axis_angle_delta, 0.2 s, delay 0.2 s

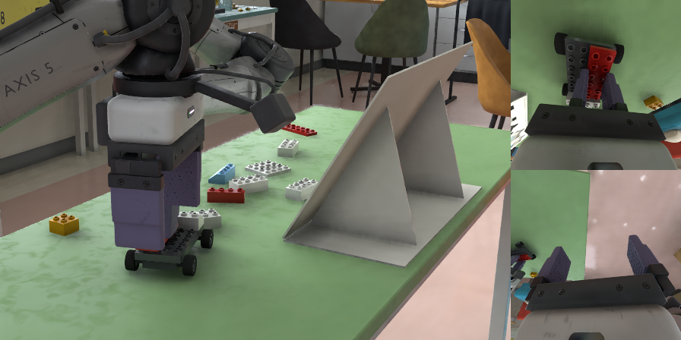R 402 -382 922, 0 0 -100, 0 -100 0, 94. L 270 1 755, 0 0 -100, -100 -1 0, 25. Base. Camera 602 -986 1151, -19 94 -29, 98 20 2

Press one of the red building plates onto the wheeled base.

right position: 0.0 0.0 0.0
left position: -0.1 0.3 -0.5; rotation: -0.14 0.03 0.99 0.5; gripper: 1.5
base: 0.0 0.0 0.0
